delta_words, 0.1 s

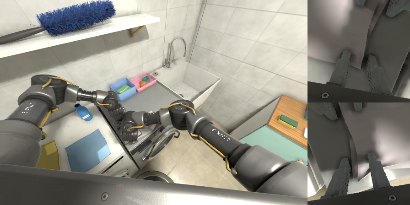R -141 690 268, -12 95 28, 82 -6 57, 30. L -193 692 337, 11 99 -4, -76 6 -65, 28. Base. Head 5 50. Camera 1006, 0 76 64, 100 0 0

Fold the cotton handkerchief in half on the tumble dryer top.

R right 2 away 2 tipaway 0 close 3 L right 3 away 2 tipaway 0 close 3 B500500500
